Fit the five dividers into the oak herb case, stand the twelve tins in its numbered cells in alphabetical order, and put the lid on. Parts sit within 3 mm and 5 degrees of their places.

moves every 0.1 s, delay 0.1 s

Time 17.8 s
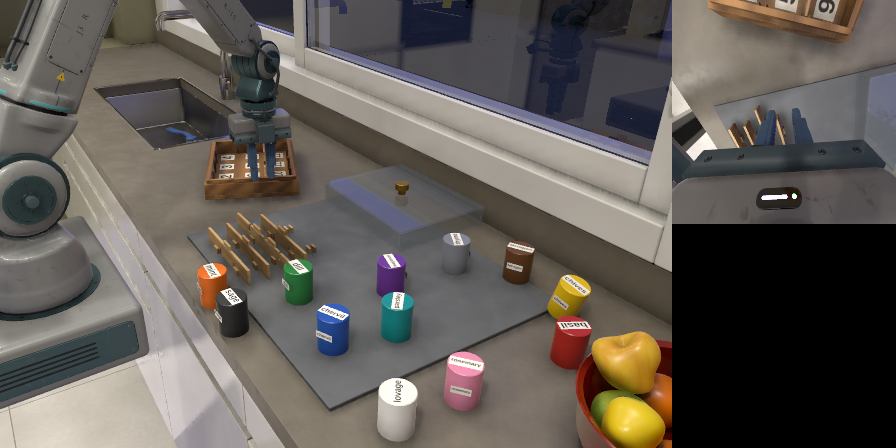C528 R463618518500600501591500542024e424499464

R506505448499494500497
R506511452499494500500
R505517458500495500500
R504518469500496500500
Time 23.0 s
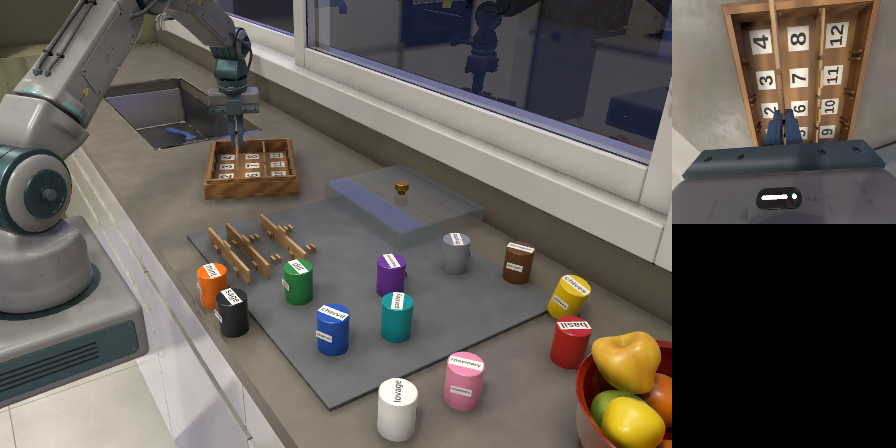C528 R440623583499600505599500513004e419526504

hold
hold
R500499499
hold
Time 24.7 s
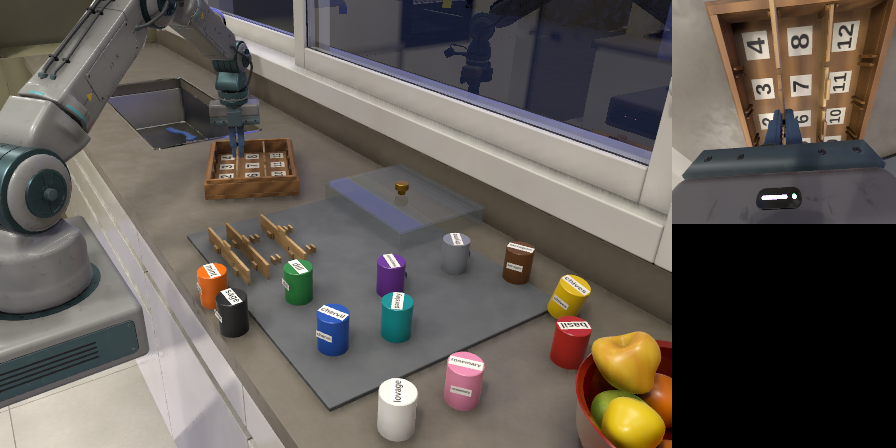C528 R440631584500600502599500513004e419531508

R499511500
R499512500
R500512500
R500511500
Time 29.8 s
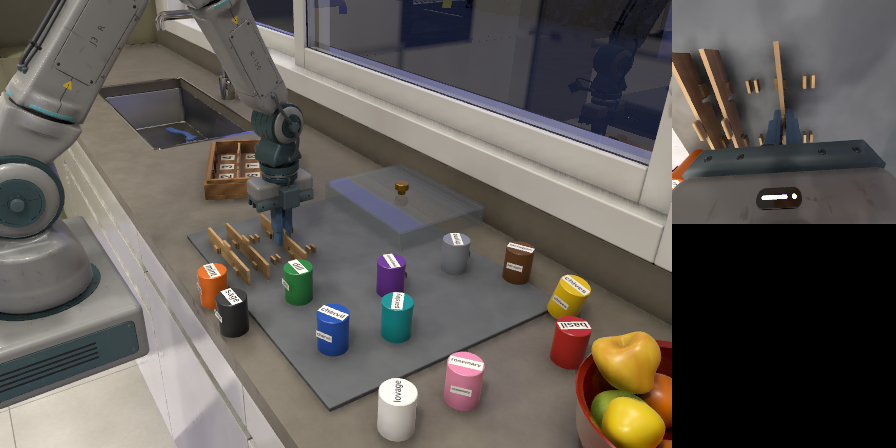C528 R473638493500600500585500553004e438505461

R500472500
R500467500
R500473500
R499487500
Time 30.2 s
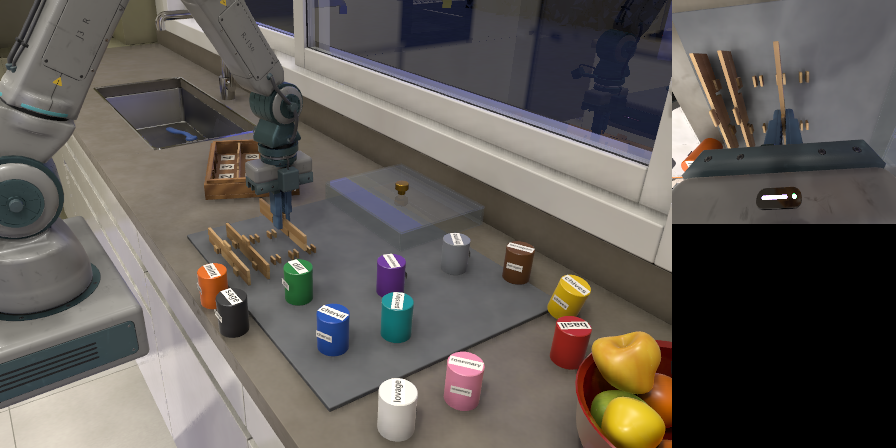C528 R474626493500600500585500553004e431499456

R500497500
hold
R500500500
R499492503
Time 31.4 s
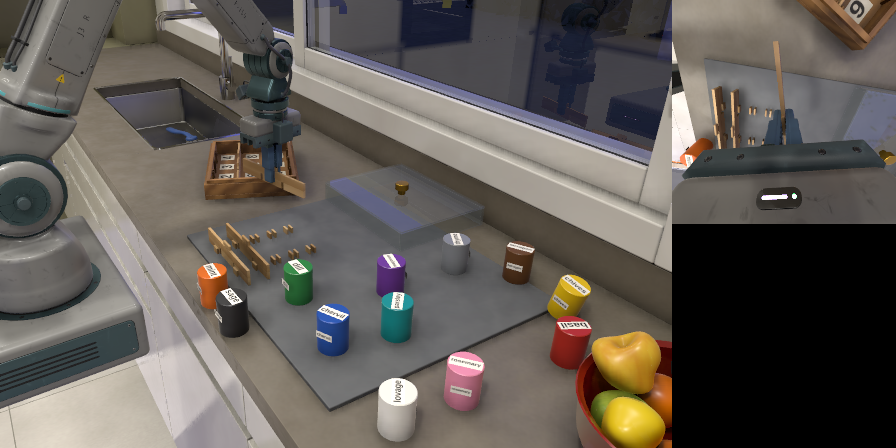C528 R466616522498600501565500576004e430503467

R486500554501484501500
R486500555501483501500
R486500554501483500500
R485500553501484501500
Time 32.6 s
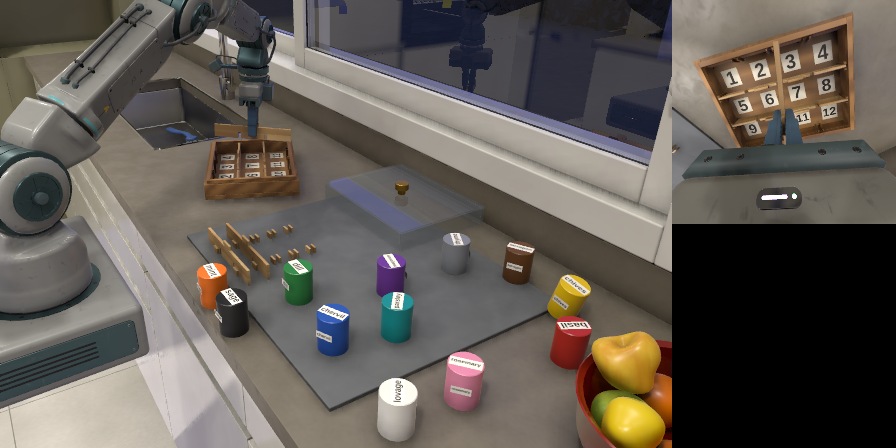C528 R448618590493600499498500600004e432543509

R494515527500492500500
R497511516500496500500
R499505506501498500500
R500500501
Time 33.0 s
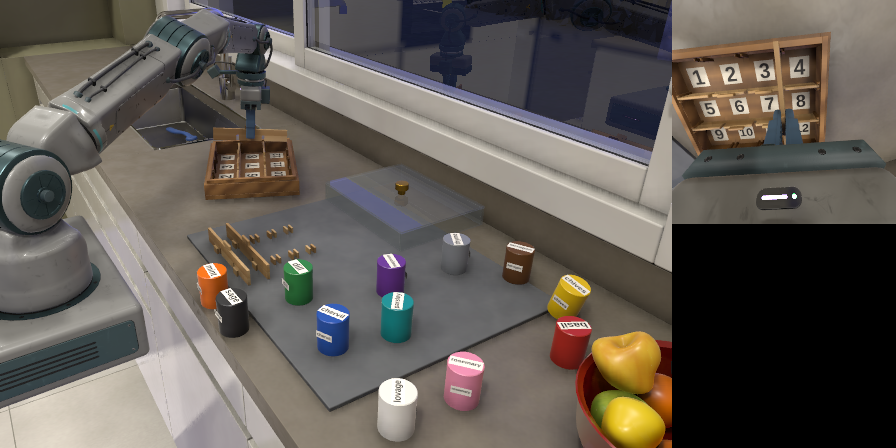C528 R446624601493600498487501599004e428556516

hold
R500500500
R500502500
R500504498
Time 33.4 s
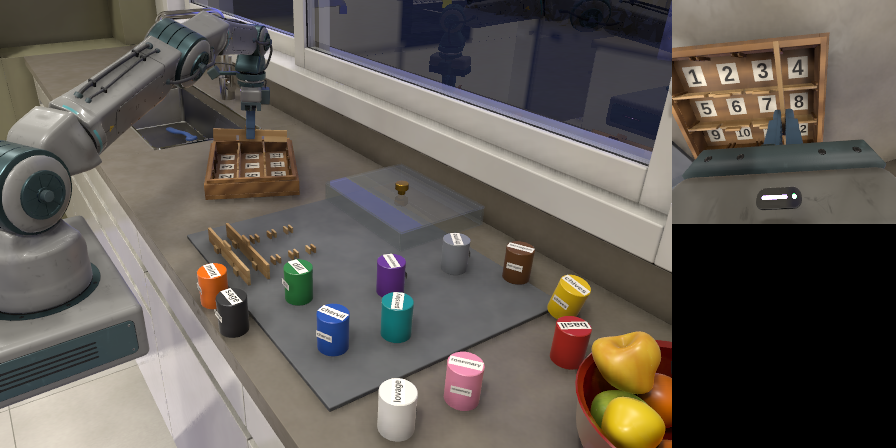C528 R446624601493600499487500599004e428556516

R501507498
R501510499
R501510500
R502506500
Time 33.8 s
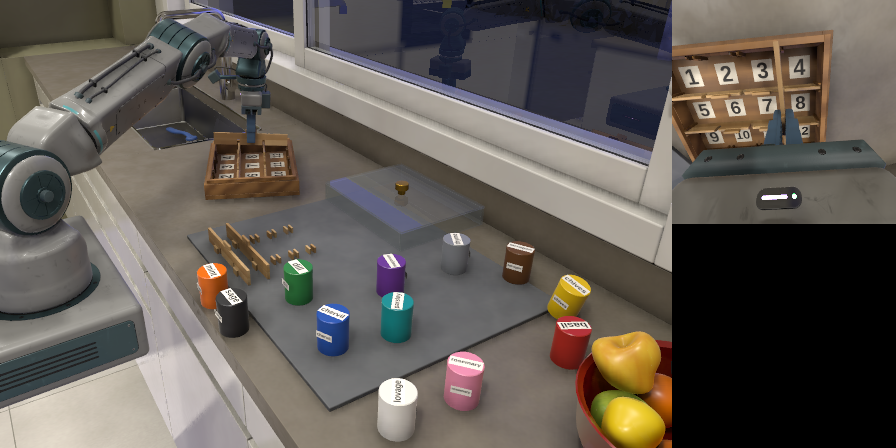C528 R446628600493600499487500599004e429557516

R502503500500500499500
R501502500500500498500
R501503500500500497500
R501504499500500497500
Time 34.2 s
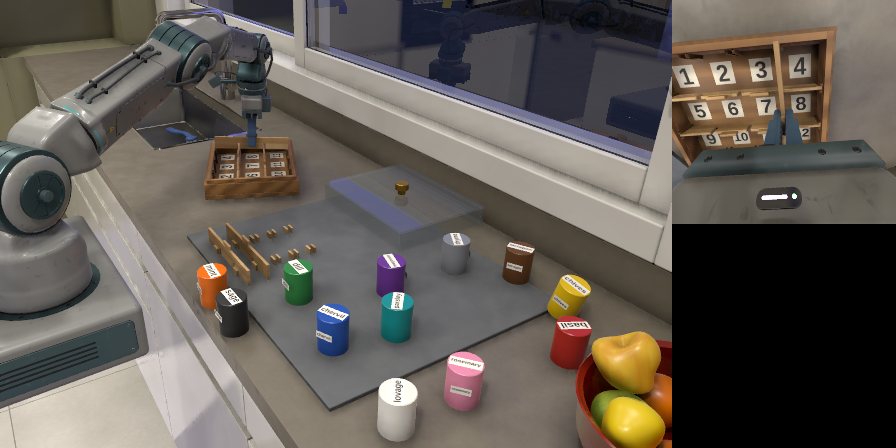C528 R446629600495600499487500599004e428556516

R501506499501500497500
R500508500501500497500
R500508500
R500511500
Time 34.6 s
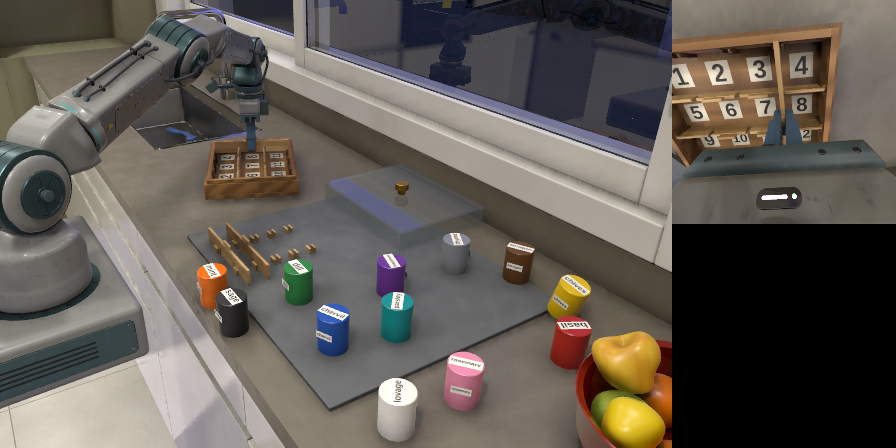C528 R446632600499600500487500599004e428555516

R500512500
R500512500
R500508500
R500504500
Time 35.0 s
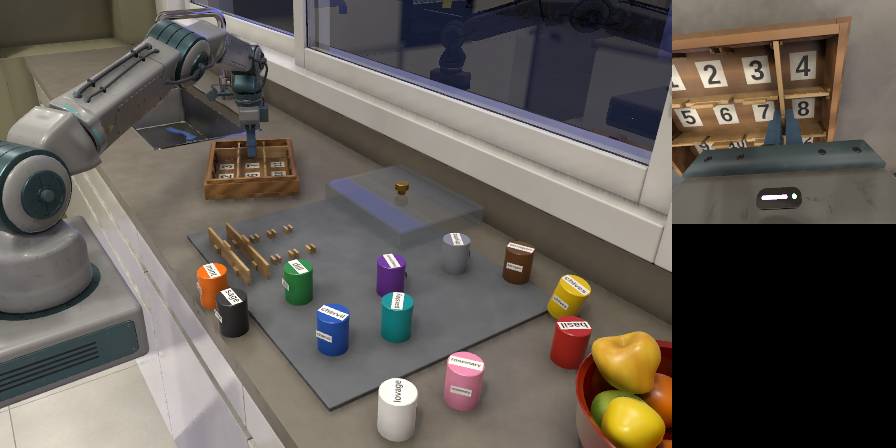C528 R446637600499600500487500599004e428557517

hold
hold
R500500499500500500514
hold
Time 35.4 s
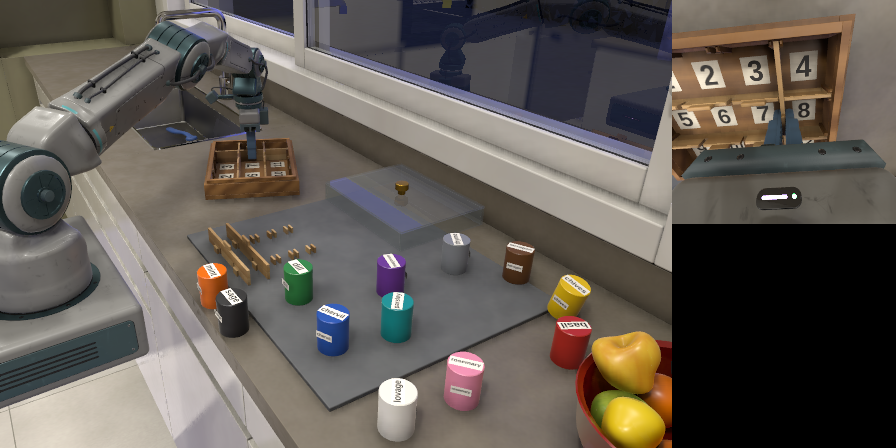C528 R446637600500600500487500599019e428557517

R500500500
hold
R500491500
R500474500
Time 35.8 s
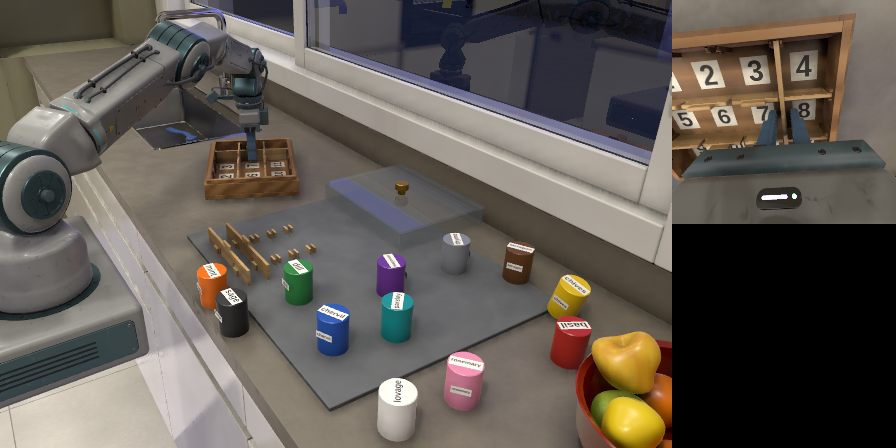C528 R446636600500600500487500599018e428556516

R501460493500502500500
R501457481500506500500
R503466466500510500500
R504482453500513500500
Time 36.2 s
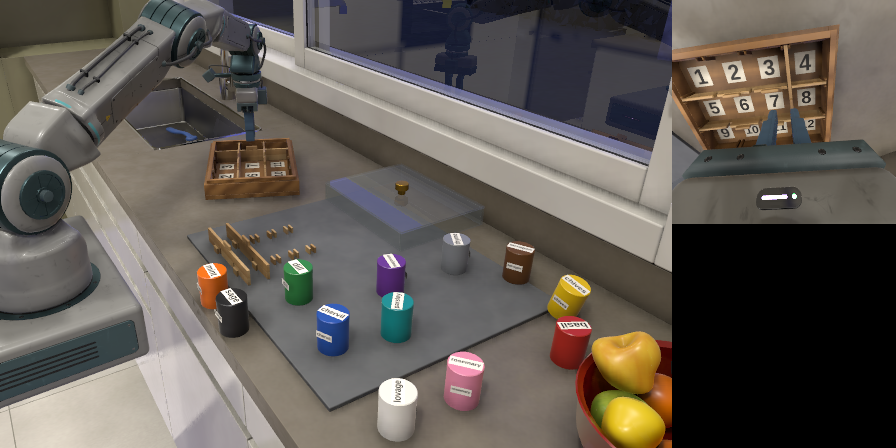C528 R447620593500600501495499600018e429540509

R506495445499515500504
R506499443499516501500
R506499443500516501500
R506499444500516500500
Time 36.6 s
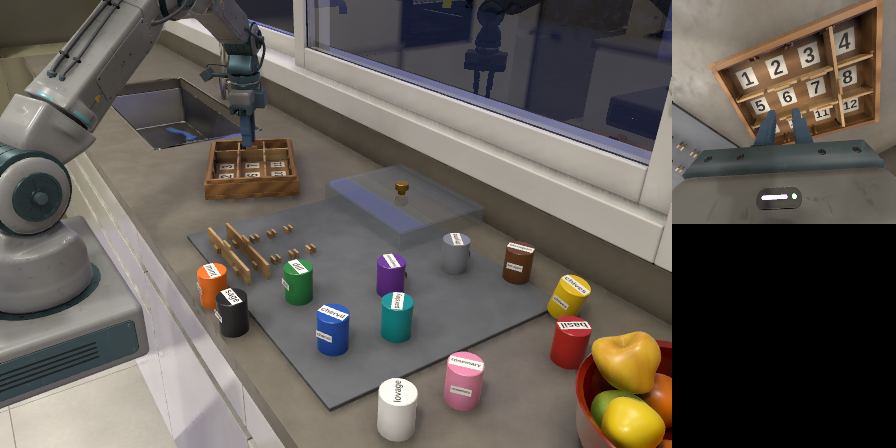C528 R449619569500600501518499598022e431520492

R506499444499516500500
R507499444499516500500
R507500444499516501500
R507500443499515501500
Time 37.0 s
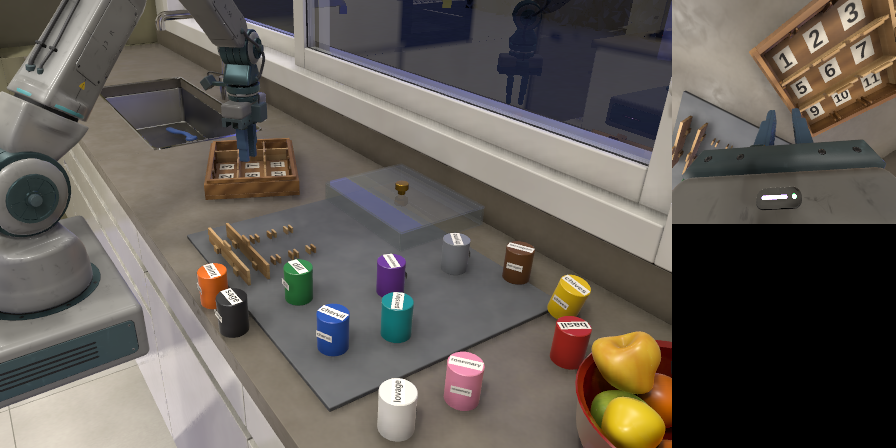C528 R452619545500600501541500591022e429508478

R506500443500515500500
R506500443500516500500
R506500444499516500500
R507500444499516500500
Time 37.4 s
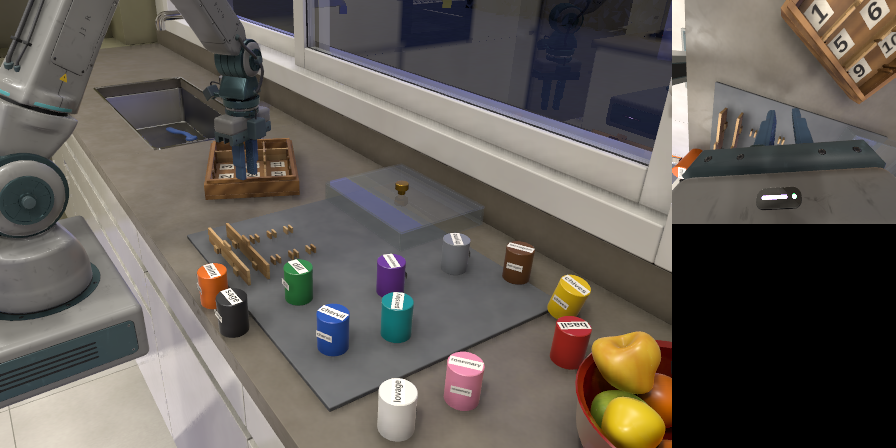C528 R454619521500600501561499580022e424499465

R506500444499516500504
R506501444500516500500
R506507447500515500500
R505515452499513501497
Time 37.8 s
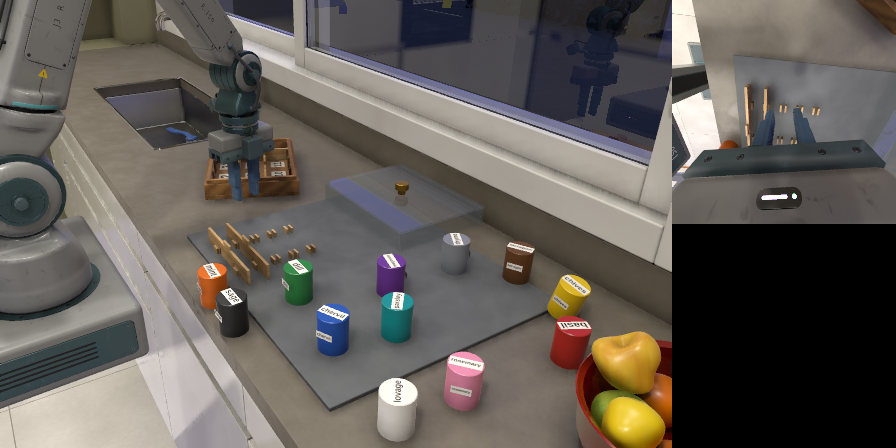C528 R457620498500600501577499563026e420494454

R504518461499511501500
R503517472500508500500
R502513483500505500500
R501506493
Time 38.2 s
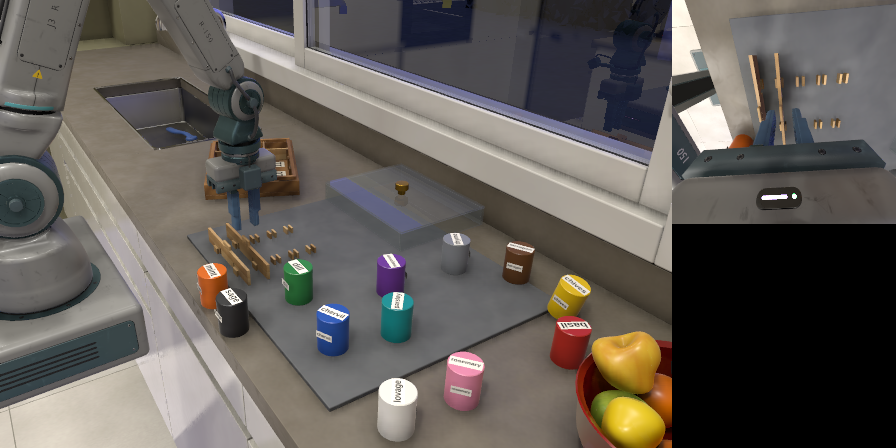C528 R458627485500600501585500553023e422495452

hold
hold
R499512499
R499524498e514510516
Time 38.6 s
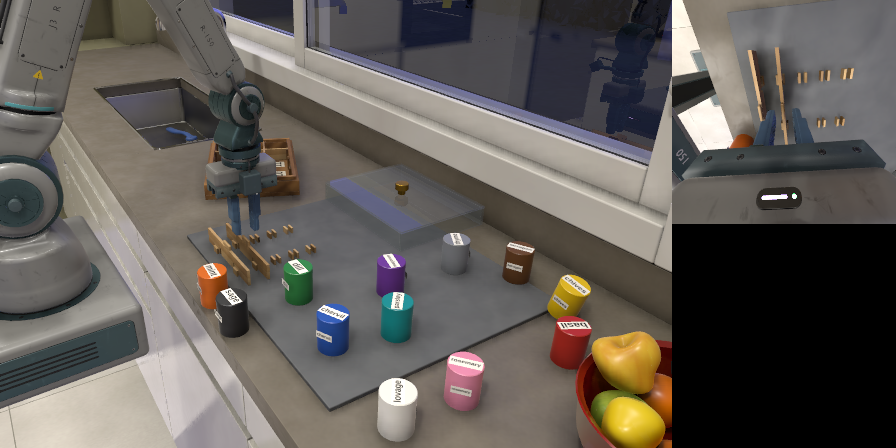C528 R458629484500600501585500553023e424496453

R500526498e516512517
R500520500e513510513
R500511499e508505506
Re503502502
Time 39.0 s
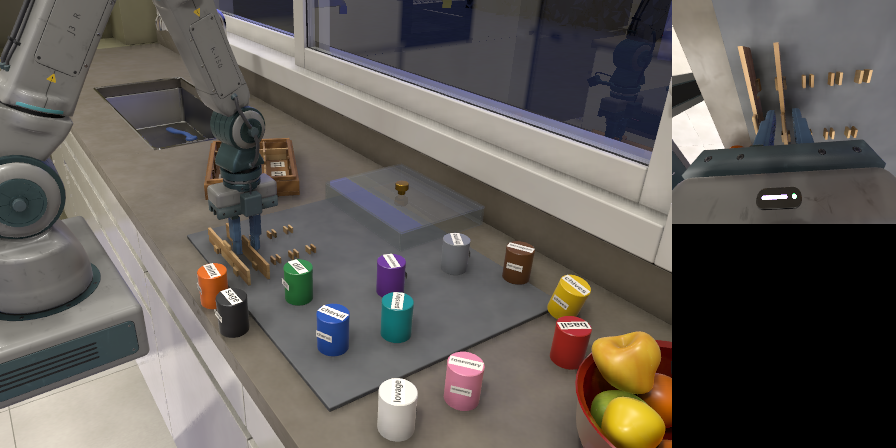C528 R458638484499600500585500553023e430500458

hold
R500500500500500499476
R500500500
hold
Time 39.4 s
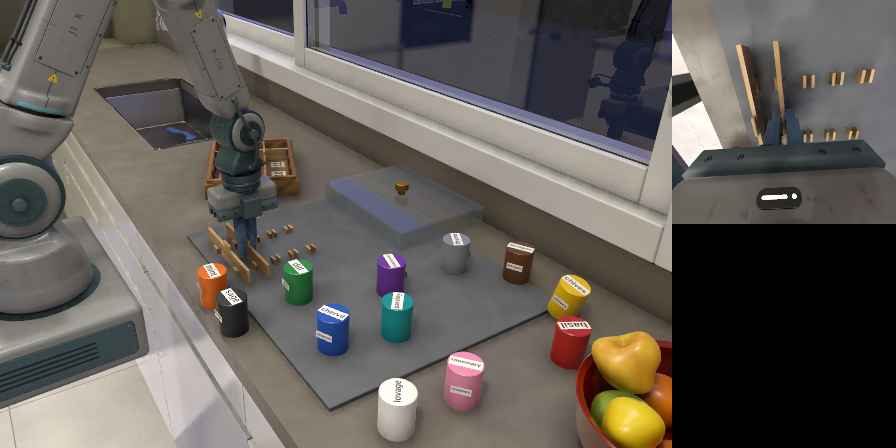C528 R458638484500600501585499553004e429500458

hold
R500498500
R500488500
R500477500
R500469499
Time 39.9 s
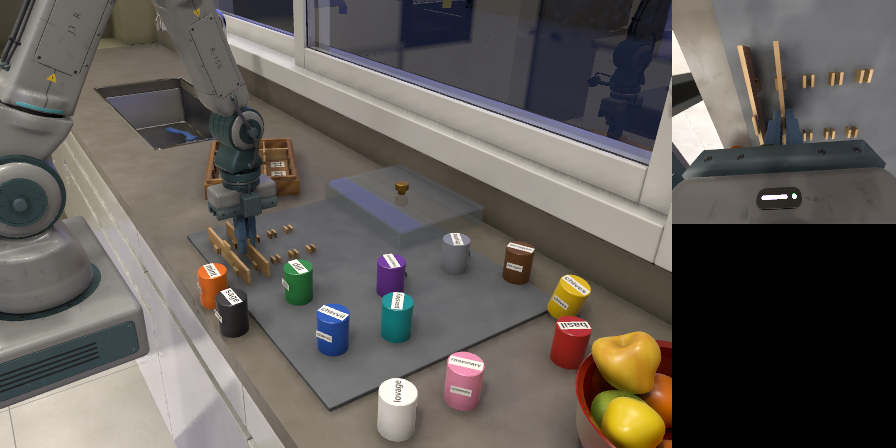C528 R458634484500600500585499553004e426497455

R500468499
R500479500
R500492501
hold
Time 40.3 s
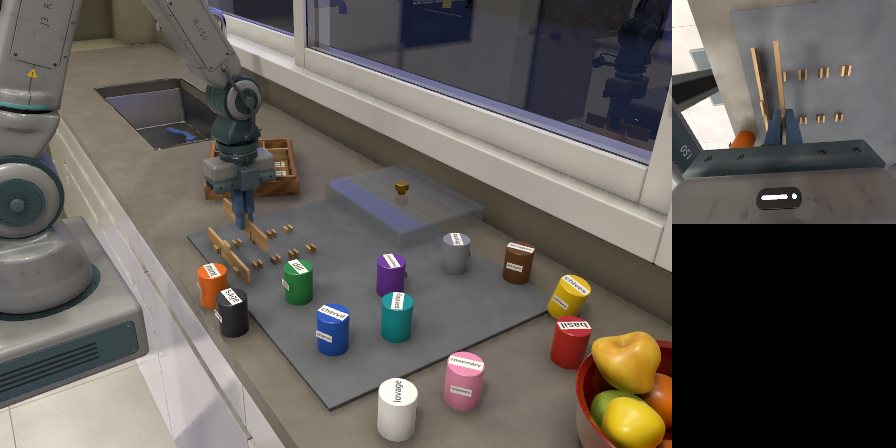C528 R458624484500600501585499553004e419493450

hold
R500485505500498500500
R499473514500495501500
R497477532500490501500
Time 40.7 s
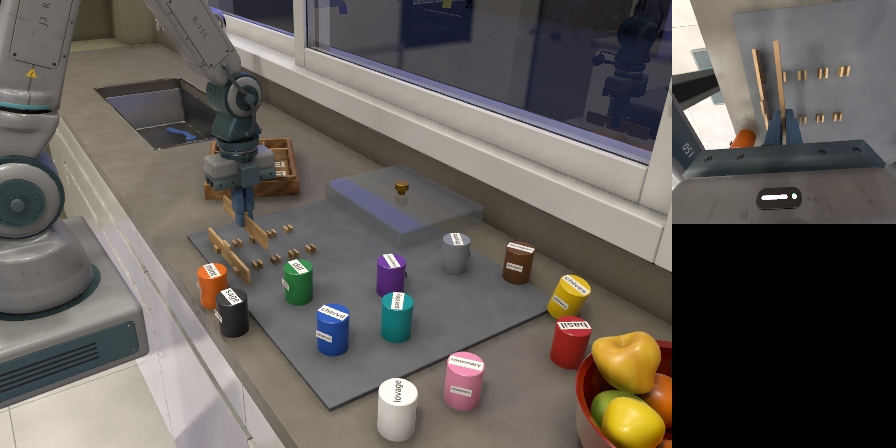C528 R458620485500600501584499555004e415492449

R495491549501485501500
R495500558501482501500
R494501558501481501500
R494500557501481501500
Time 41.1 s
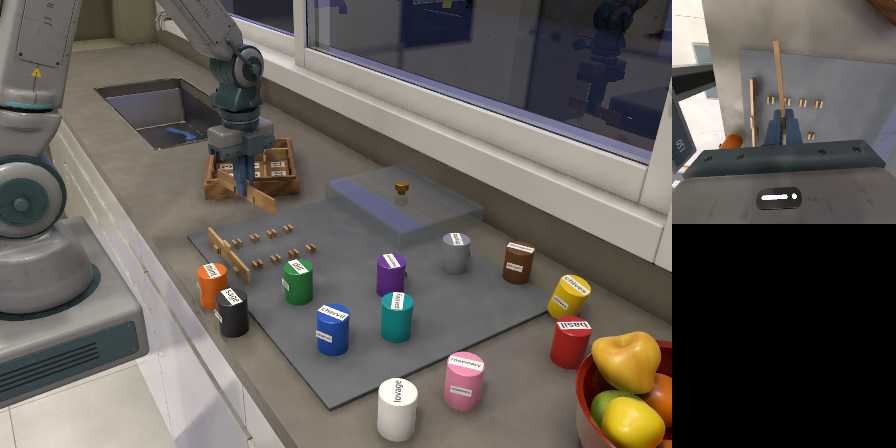C528 R456616506498600501570501572004e420496457

R494500557501482501500
R494501556501482501500
R494501555502482501500
R494501555502482501500
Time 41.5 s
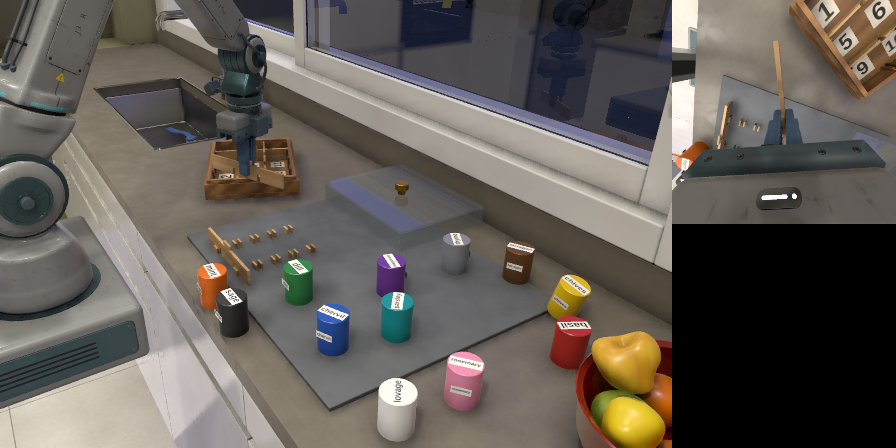C528 R454616530497600501548501588004e427503469

R493501556501482501500
R493500556501482501500
R494500556501482501500
R494501555501482501500
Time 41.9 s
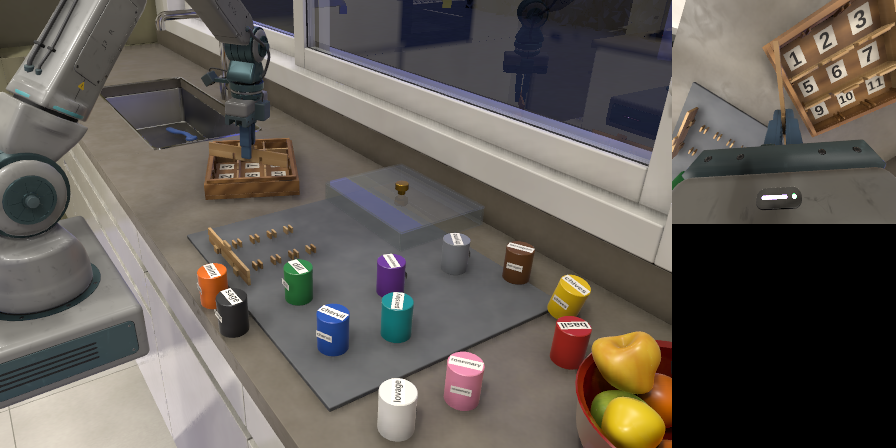C528 R451616554494600501522501597004e432514483

R494504555501482501500
R494510552501483501500
R495515546501485500500
R497517535501489500500
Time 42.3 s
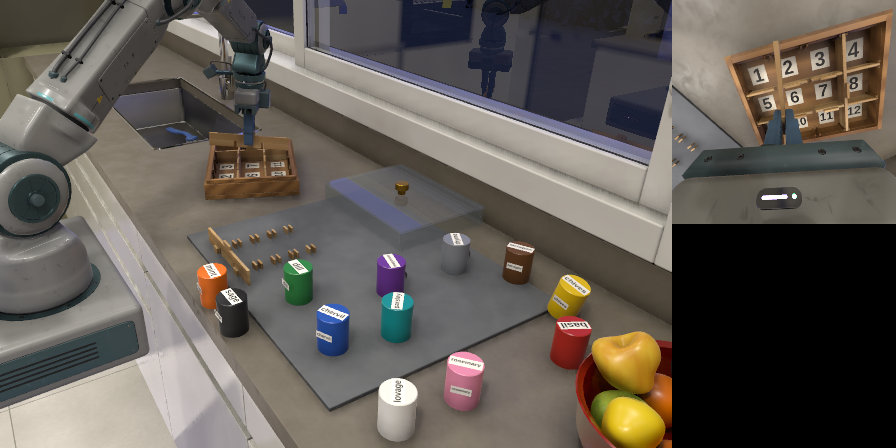C528 R449619576493600499497500600004e435530499

R498514523500493500500
R499508511500496500500
hold
R500500500501500500500
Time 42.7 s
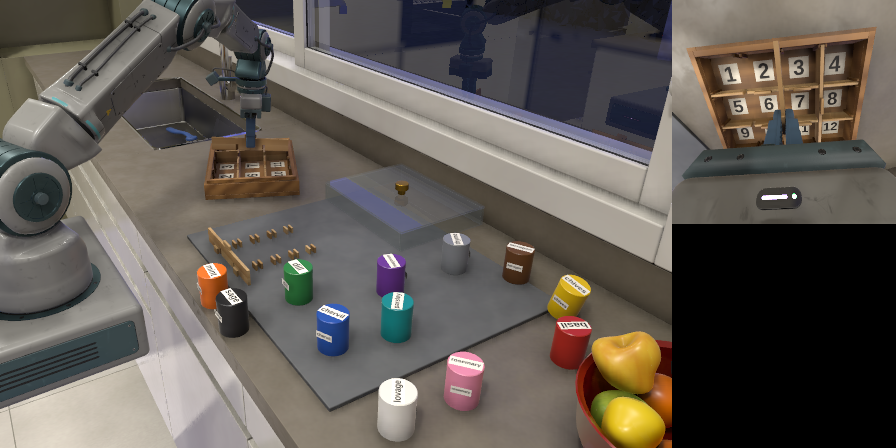C528 R448624585493600499487500599004e434537504

hold
hold
R500503500
R500507499
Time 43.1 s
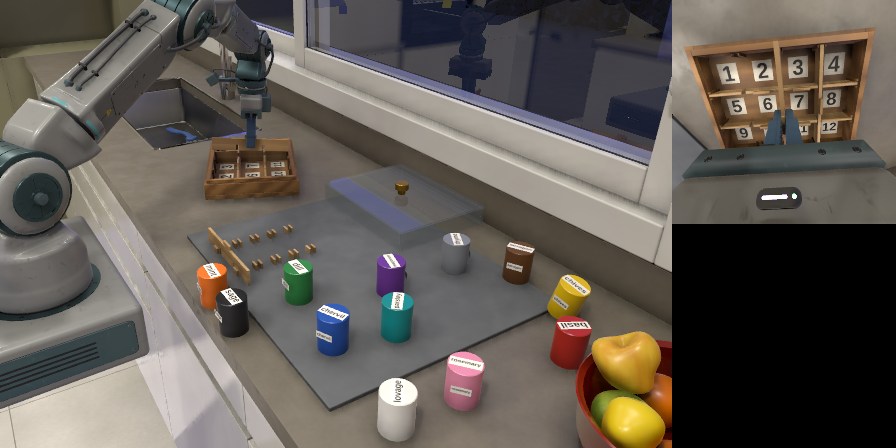C528 R448624585493600499487500599004e435537504

R501511499
R501511499
R502508500
R502504500
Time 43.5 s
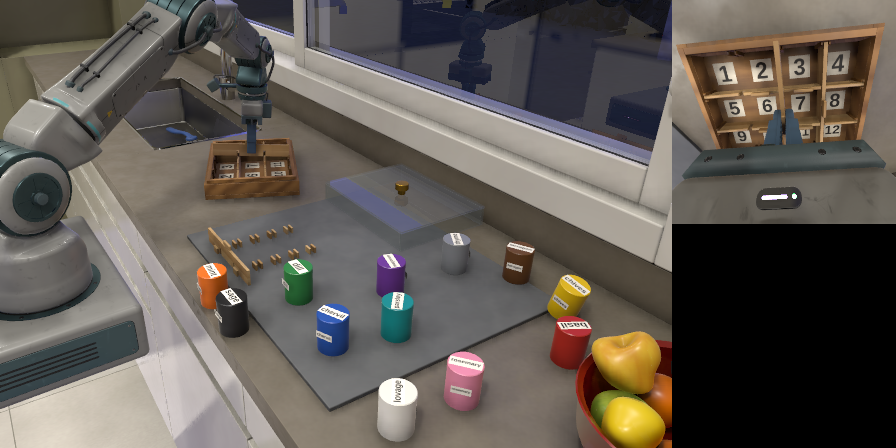C528 R448628585493600499487500599004e435539505

R502502500500500498500
R501502500500500497500
R501503500501500497500
R501503500501500497500
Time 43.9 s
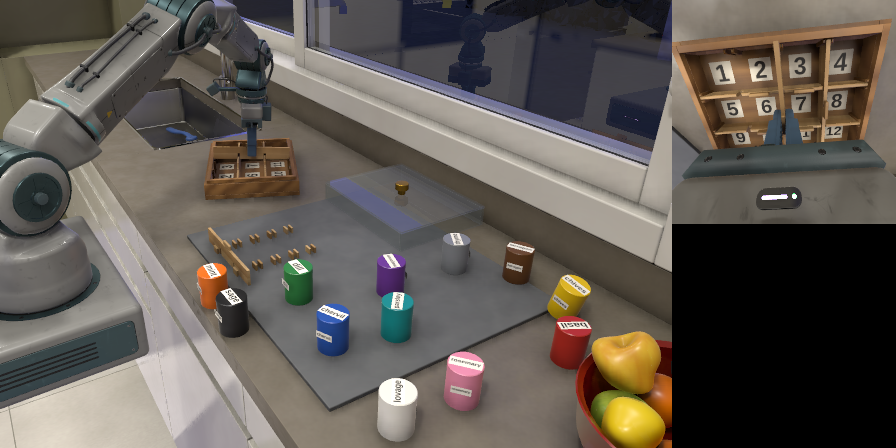C528 R448630585495600499487500599004e434539505

R500506500501500497500
R500509500500500497500
R500512500500500498500
R500512500
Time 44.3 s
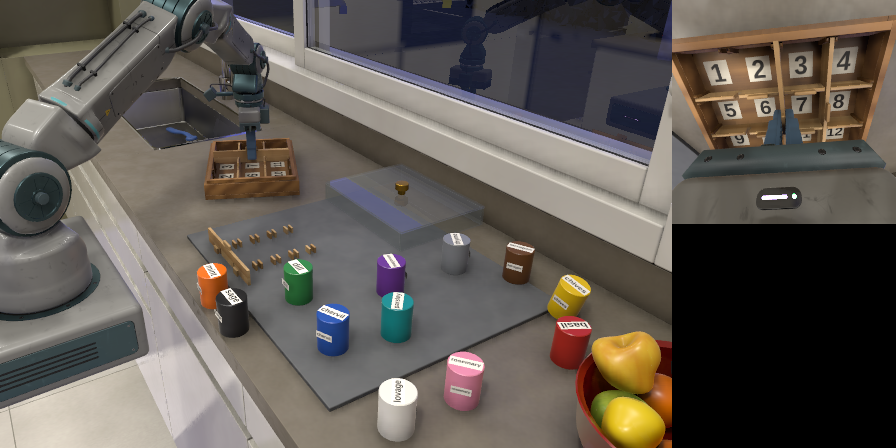C528 R448633585499600500487500599004e433539506

R500512500
R500510500
R500506500
hold
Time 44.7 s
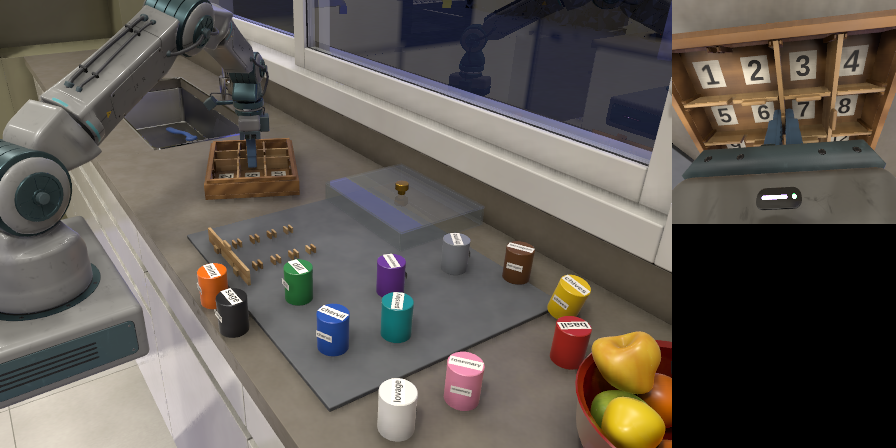C528 R448637585500600500487500599004e433540507

hold
R500503500500500500514
hold
hold
R500500500
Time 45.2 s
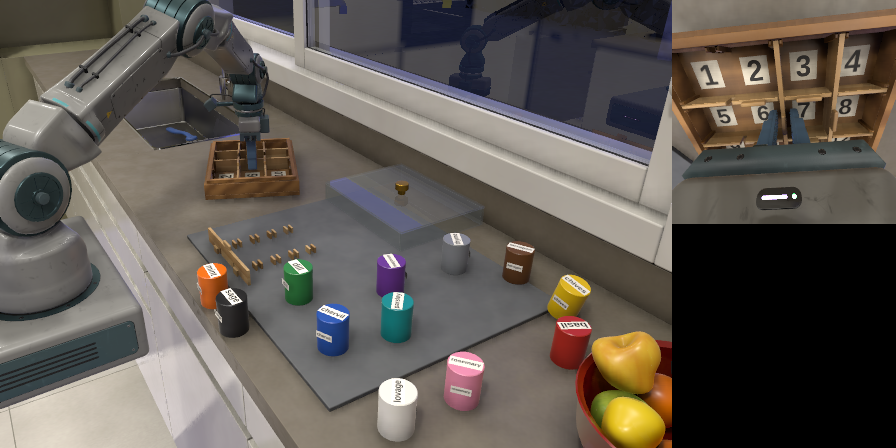C528 R448638585500600500487500599018e434541507

R500489499
R500472500
R500459493500502500500
R500456480500506500500
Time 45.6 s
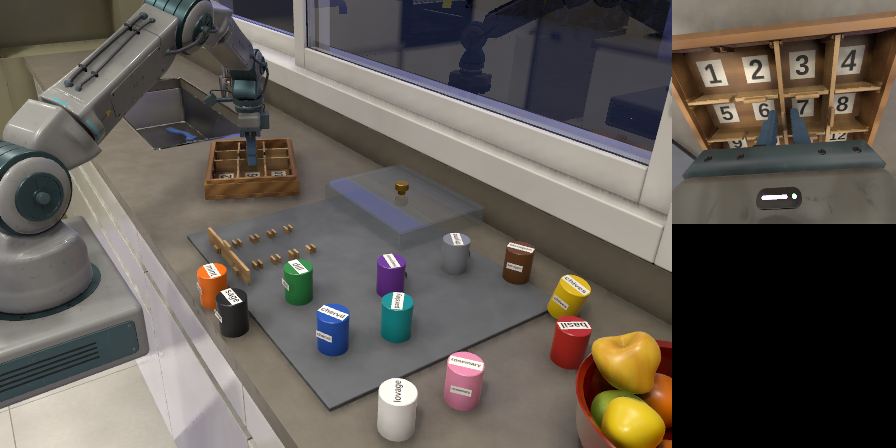C528 R448630585500600500487500599018e433535504

R501466465500510500500
R501481452500514500500
R501494444499517500504
R501499442499518501500
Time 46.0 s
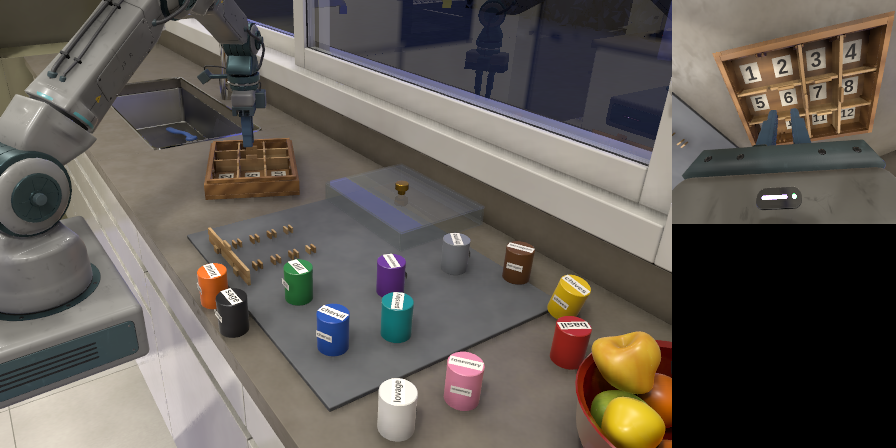C528 R448618569500600501504499600018e431518490

R502500442500518501500
R502500442500518500500
R502500443499518500500
R502500444499518500500
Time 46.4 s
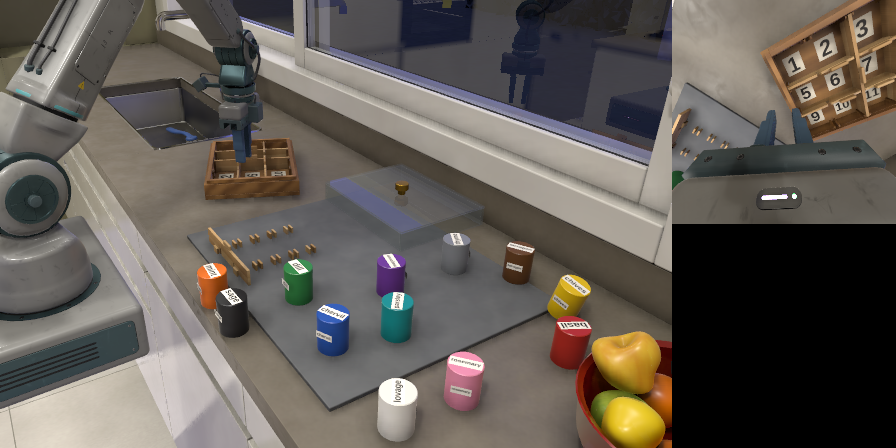C528 R449619544500600501531499595022e427505475

R502500444499518501500
R501500443500518500500
R500500443500518500500
R501499444499517500500
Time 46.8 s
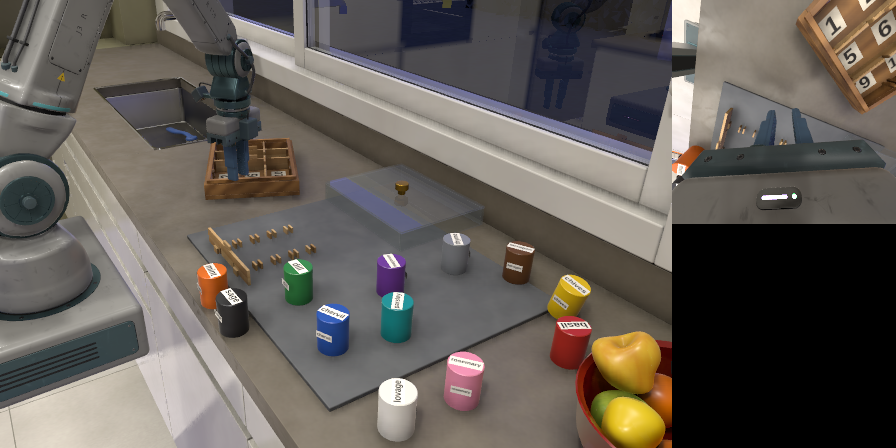C528 R449619520500600501555499584022e421497462

R502500444499517500504
R502502443500517501500
R502507445500517501497
R502514450499516500500
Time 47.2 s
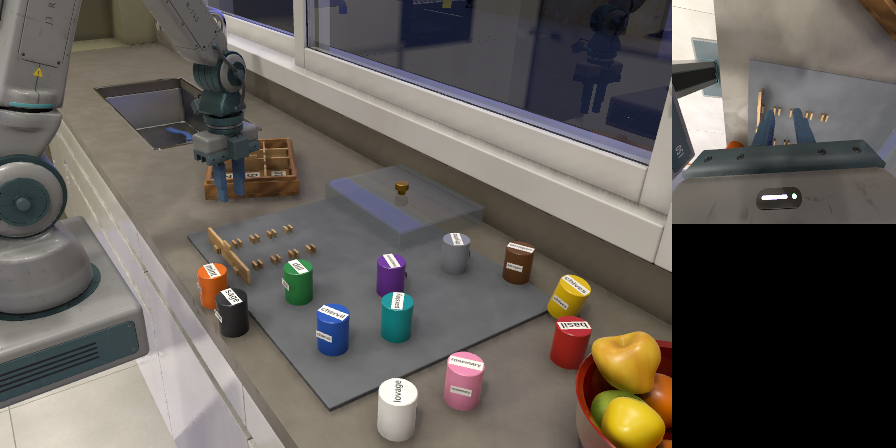C528 R450619496500600501574499567026e415492451

R502519460499513500500
R501518471499509500500
R500513482499505500500
hold
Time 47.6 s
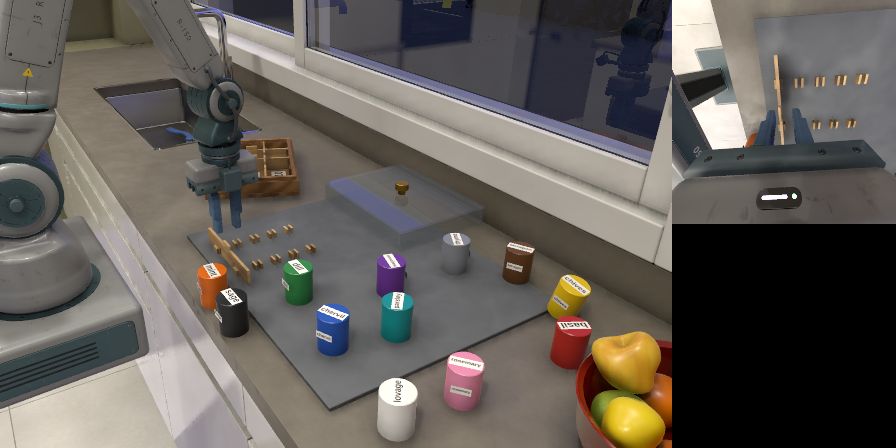C528 R450626480500600500585500553023e417493449

R500501499
hold
hold
R500513500
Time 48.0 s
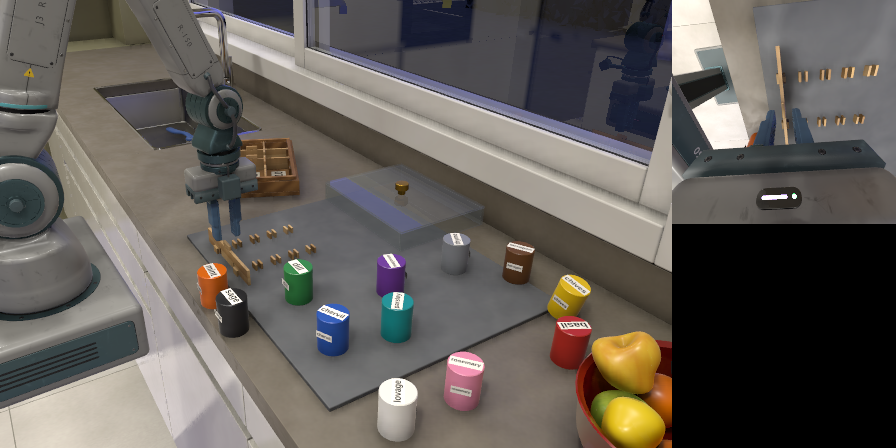C528 R450627479500600500585500553023e417493449

R499524500
R499526500
R499520500
R499511500
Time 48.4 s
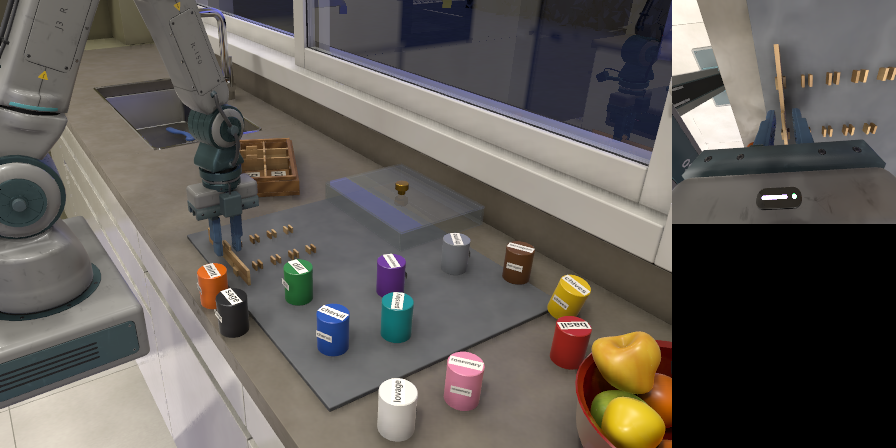C528 R450637479500600500585500553023e426497455

hold
hold
R500499499501500500477
hold
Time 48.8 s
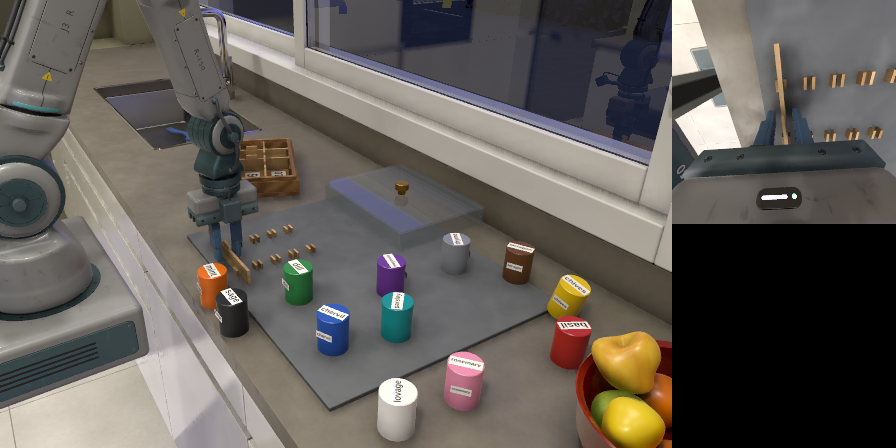C528 R450638479500600500585500553022e426497456

hold
hold
R500498501
R500488501e487494497
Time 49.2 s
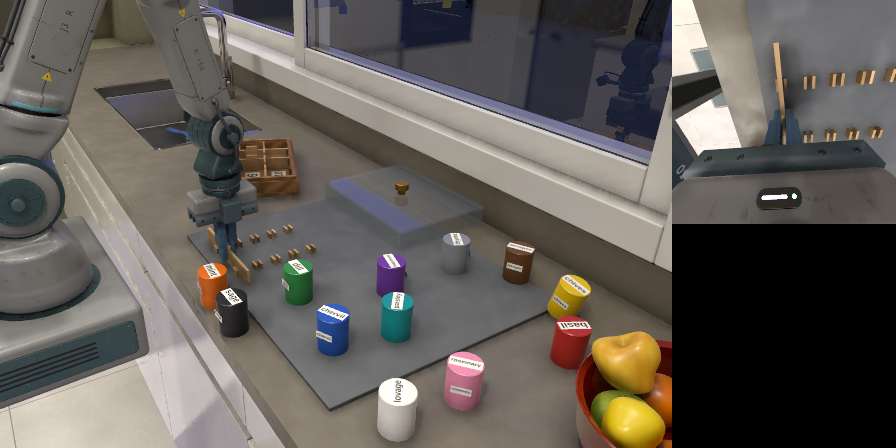C528 R450637479500600501585500553004e426497455

R500477500e478489489
R500469500e473486481
R500468500
R500479500
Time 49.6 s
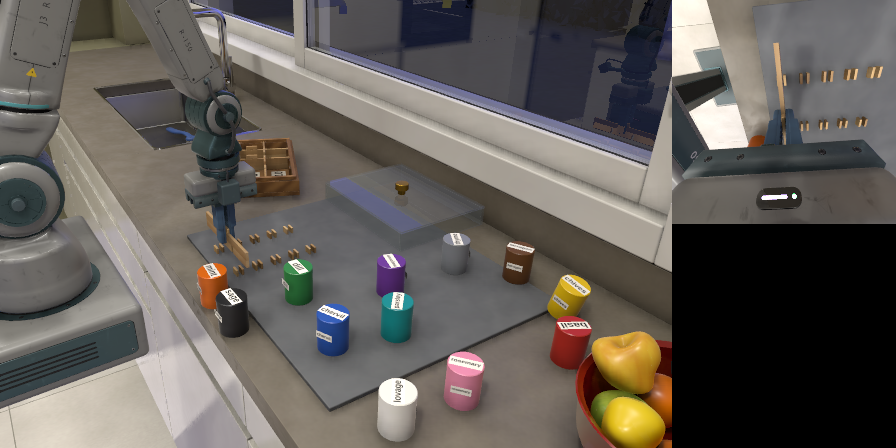C528 R450626479500600501585499553004e415492449

R500493500
hold
hold
R500485505500498500500
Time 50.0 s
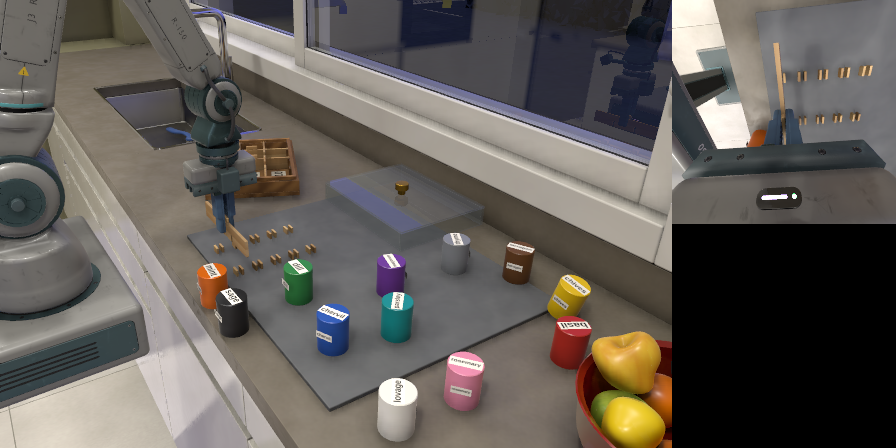C528 R450624480500600501585500553004e414492448

R500473512500496500500
R500477528500490500500
R500491542501485501500
R501499550501482501500
